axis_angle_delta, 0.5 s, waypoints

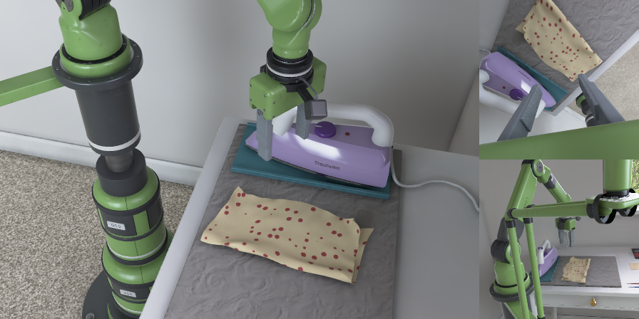R 385 167 184, 0 0 -100, 13 -99 0, 67. Camera 890 -212 769, -61 36 -70, 51 86 0

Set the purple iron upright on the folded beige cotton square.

position: -6.5 12.8 0.6; rotation: 0.00 0.01 1.00 35.2
